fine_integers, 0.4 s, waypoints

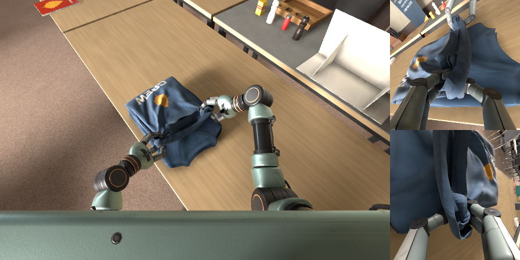R 554 -44 868, 27 66 -70, 58 47 67, 1, tips 0 -6 142, 12 11 145, -12 12 146. L 422 124 871, 75 -43 -50, -66 -53 -54, 7, tips 0 12 145, 12 -12 146, -12 -12 147. Base. Head 0 60. Camera 119 0 1482, 50 0 -87, 0 -100 0
55376,-4437,86817,10699,26835,12111,92,0,-639,14189,1152,1116,14492,-1151,1209,14566,42174,12365,87137,-22024,14867,-15379,671,0,1158,14451,1151,-1222,14631,-1152,-1223,14687,0,0,0,3,10502

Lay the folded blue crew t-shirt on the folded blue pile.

55392,-4487,86802,10717,26845,12087,0,0,860,13440,1151,-334,13942,-1152,-290,13916,42059,12252,87012,-22035,14880,-15369,0,0,309,14152,1151,-569,14431,-1152,-388,14389,-15,-5,-1,3,10345
